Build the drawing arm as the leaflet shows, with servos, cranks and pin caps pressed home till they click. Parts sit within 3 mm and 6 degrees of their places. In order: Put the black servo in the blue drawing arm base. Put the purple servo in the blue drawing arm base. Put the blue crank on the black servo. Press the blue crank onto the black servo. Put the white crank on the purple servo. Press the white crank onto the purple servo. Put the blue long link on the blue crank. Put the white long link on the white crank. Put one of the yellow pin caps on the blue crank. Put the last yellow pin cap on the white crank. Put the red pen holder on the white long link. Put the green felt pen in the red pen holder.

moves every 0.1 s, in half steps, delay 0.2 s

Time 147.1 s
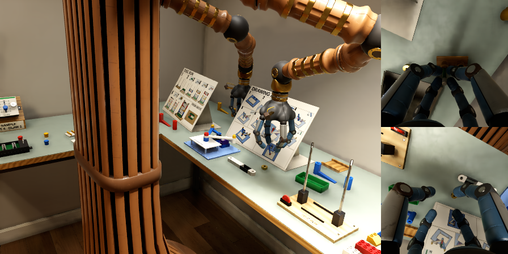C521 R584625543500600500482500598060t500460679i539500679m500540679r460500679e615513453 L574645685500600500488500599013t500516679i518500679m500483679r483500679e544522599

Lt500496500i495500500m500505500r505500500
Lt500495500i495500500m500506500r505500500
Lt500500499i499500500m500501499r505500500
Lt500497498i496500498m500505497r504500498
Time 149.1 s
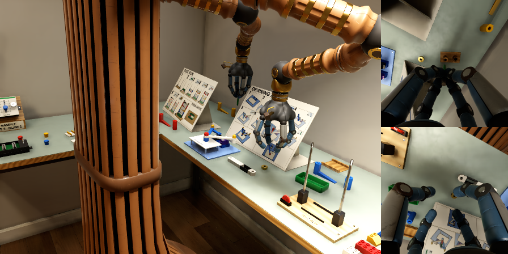C521 R584625543500600500482500598060t500460679i539500679m500540679r460500679e615513453 L566609687501600500481500598004t500511679i513500679m500488679r489501679e551500588

L453454394499486502500e499470399
L453476384499486502500
L453492384498484503500
L447506384498484503500
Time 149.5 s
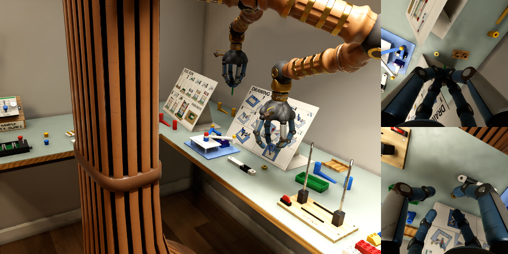C521 R584625543500600500482500598060t500460679i539500679m500540679r460500679e615513453 L555596667501600501471500596004t500511679i513500679m500488679r489501679e551491565

L447516384499486502500
L445522385499486502500
L445526388499486502500
L441534392497486500500e462508415
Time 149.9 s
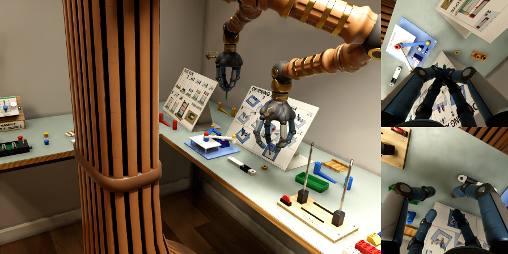C521 R584625543500600500482500598060t500460679i539500679m500540679r460500679e615513453 L545597642501600501460500592004t500511679i513500679m500488679r489501679e545488542

L438544397497488500500
L436552403499488502500r509499494
L437556411499490502500
L449560436499494502500e479510469
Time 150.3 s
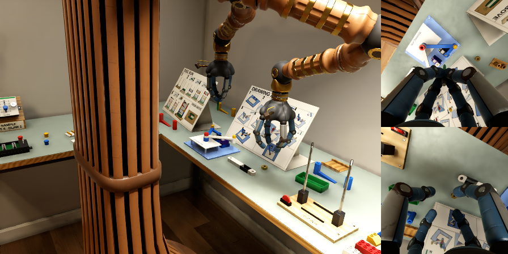C521 R584625543500600500482500598060t500460679i539500679m500540679r460500679e615513453 L532606618501600500451500587004t500511679i512500679m500488679r489501679e535490523

L464560458499496502500e500500500
L481548478e506506509
L492534494e502516507
L497518498
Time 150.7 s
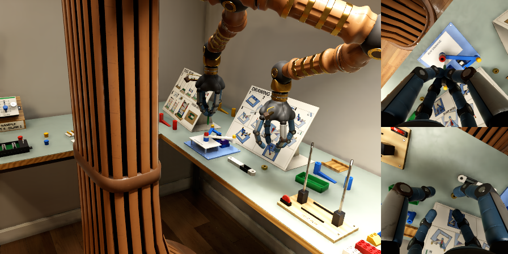C521 R584625543500600500482500598060t500460679i539500679m500540679r460500679e615513453 L522619605500600500447500585004t500511679i512500679m500488679r488501678e533492519

hold
hold
hold
L498504503496500499500
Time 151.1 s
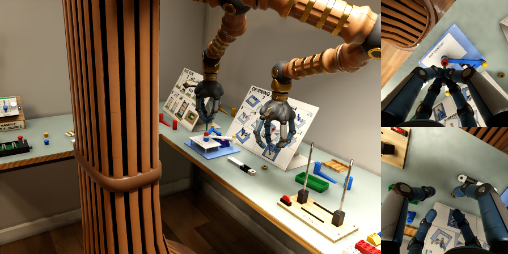C521 R584625543500600500482500598060t500460679i539500679m500540679r460500679e615513453 L522623605500600500447500585004t500511679i512500679m500488679r488501678e532494520

L498510506491498498500
L497516508493498500500
L496518505
L497520500
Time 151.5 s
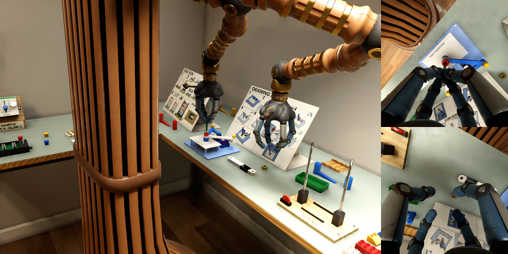C521 R584625543500600500482500598060t500460679i539500679m500540679r460500679e615513453 L522624606500600496446503584004t500511679i512500679m500488679r488501678e535496524

L497522498i491501495m501510494r509498495
L496524499
L497524500
L497522500
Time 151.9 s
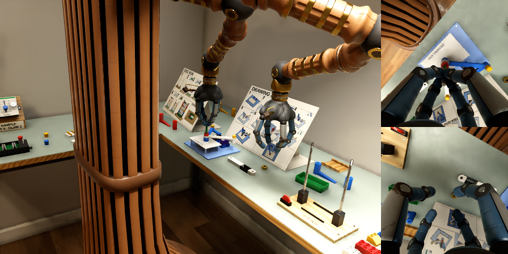C521 R584625543500600500482500598060t500460679i539500679m500540679r460500679e615513453 L522629605500600496446504584004t500511679i512500679m500488679r488500678e535499525

L497518500
L497512500
L497508500
L497504500
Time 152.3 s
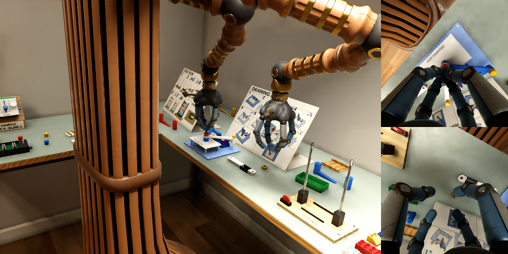C521 R584625543500600500482500598060t500460679i539500679m500540679r460500679e615513453 L522634606500600496446504584004t500511679i512500679m500488679r488500678e535503526

hold
hold
Lt500497499i495500498m500505498r504500498
Lt500501500i499500500m500501500r501500500
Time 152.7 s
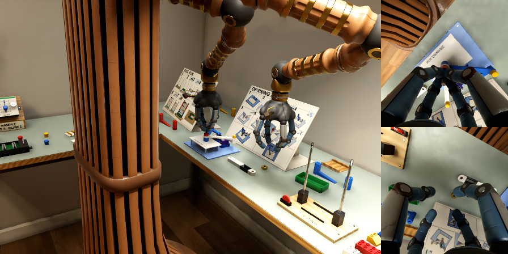C521 R584625543500600500482500598060t500460679i539500679m500540679r460500679e615513453 L522635606500600496446504584004t500511679i512500679m500488679r488500678e535503526

Li501500500m500499500r499500500
Lt500501499i501500499m500499499r498500499
Lt500502499i502500499m500498499r498500499
Lt500503500i503500500m500497500r497500500
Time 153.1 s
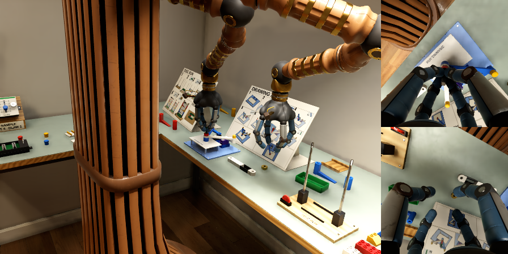C521 R584625543500600500482500598060t500460679i539500679m500540679r460500679e615513453 L522635606500600496446504584007t500513679i514500679m500486680r487500679e535503526

Lt500507500i507500500m500493500r494500500
Li505500500r494500500
Lt500504500m500496500
hold
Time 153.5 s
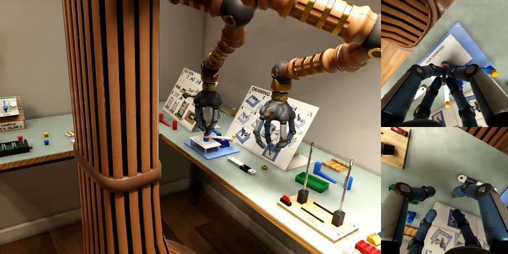C521 R584625543500600500482500598060t500460679i539500679m500540679r460500679e615513453 L522635606500600496446504584019t500519679i519500678m500481679r482500678e535503526

L497488500r499500501
L497468500
L495440504t500506500i506500500m500494500r494500500
L490414510t500511500i512500500m500489500r489500500
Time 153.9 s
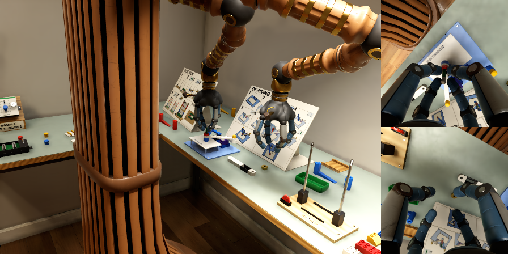C521 R584625543500600500482500598060t500460679i539500679m500540679r460500679e615513453 L522631606500600496446504584022t500521679i520500679m500479679r479500679e535501525

L473420532502500501500t500516500i516500500m500484500r484500500
L445454569t500517500i518500500m500482500r482500500
L427482593503500500500t500517500i519500500m500482500r481500500e529554570
L424496600506500499500t500517500i519500500m500482500r481500500
